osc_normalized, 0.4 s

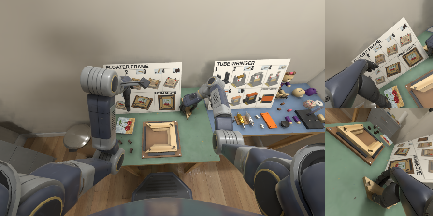R 524 -183 23, 0 -1 -100, -6 100 -1, 25, tips 15 27 124, 24 66 125, 6 67 125, -10 40 61, -21 39 55. L 448 120 275, 0 0 -100, -100 0 0, 96, tips 15 12 123, 21 -106 124, 4 -106 125, -13 -107 122, -28 -104 102. Base. Camera 104 -4 710, 54 -3 -84, -5 -100 0

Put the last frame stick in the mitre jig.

[-0.107, 0.003, 0.157, 0.000, 0.000, 0.000, 0.79, 0.000, 0.000, 0.000, 0.000, 0.000, 0.000, 0.000, 0.000, 0.000, 0.000, 0.006, -0.006, -0.007, 0.008, -0.016, 0.000, 0.000, 0.000, 0.000, 0.000, 0.000, -1.00, 0.000, 0.000, 0.000, 0.000, 0.000, 0.000, 0.000, 0.000, 0.000, 0.000, 0.000, 0.000, 0.000, 0.000, 0.000, 0.000, 0.000, 0.000]
